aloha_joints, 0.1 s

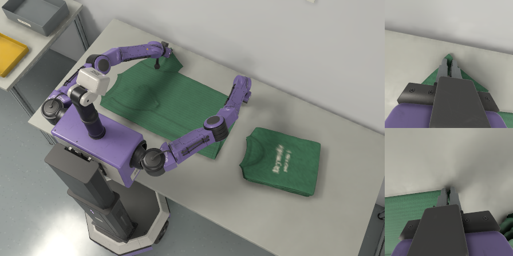R joints 97 36 53 50 -45 -73 28, 665 -383 816, 14 0 -99, 0 -100 0, 10. L joints 96 -1 33 42 -65 -34 61, 777 108 820, 65 0 -76, 0 -100 0, 12. Torso joints 697. Base. Camera -385 -652 2582, 40 21 -89, 47 -88 1
[1.674, -0.022, 0.582, 0.727, -1.137, -0.587, 1.059, 0.12, 1.695, 0.633, 0.933, 0.881, -0.779, -1.271, 0.494, 0.10, 0.697, 0.000, 0.000, 0.000]

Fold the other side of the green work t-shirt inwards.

[1.659, -0.025, 0.590, 0.706, -1.128, -0.596, 1.043, 0.08, 1.683, 0.631, 0.954, 0.883, -0.798, -1.273, 0.508, 0.07, 0.697, 0.000, 0.000, 0.000]
